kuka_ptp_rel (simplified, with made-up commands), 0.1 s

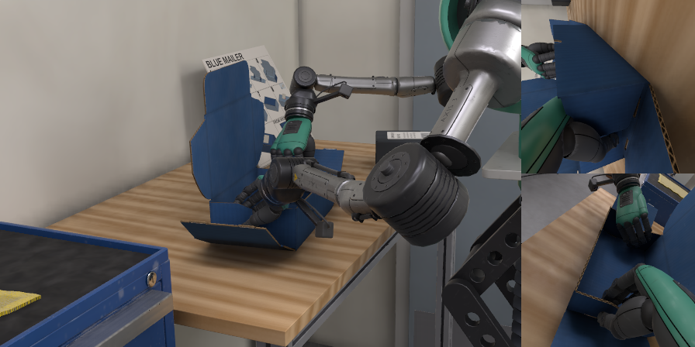R joints 45 30 -46 79 84 -83 -56, 458 -95 48, -18 -2 -98, 0 100 -2, 5, tips 14 38 124, 21 56 125, 4 60 126, -13 58 120, -28 54 110. L joints 14 50 -42 111 38 -28 -58, 482 136 26, 77 8 -64, -6 100 5, 0, tips 18 -43 123, 22 -56 126, 4 -51 126, -12 -50 120, -27 -55 109. Torso joints 349. Base. Camera -150 1273 484, 45 -86 -26, -89 -45 -3

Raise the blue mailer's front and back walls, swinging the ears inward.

R: PTP_REL {A1 1.05, A2 0.37, A3 0.02, A4 0.56, A5 0.72, A6 -0.80, A7 0.86}
R: GRIP(28.1)
R: SET_thumb({thumb_x 0.1, thumb_y -6.1, thumb_z 0.0})
R: SET_index({index_x 0.0, index_y 5.7, index_z 0.0})
R: SET_middle({middle_x 0.0, middle_y 4.1, middle_z -0.5})
R: SET_ring({ring_x 0.0, ring_y 6.4, ring_z 0.5})
R: SET_little({little_x 0.0, little_y 7.8, little_z 0.0})
L: PTP_REL {A1 -0.03, A2 -0.04, A3 -0.02, A4 -0.07, A5 -0.02, A6 0.05, A7 -0.03}
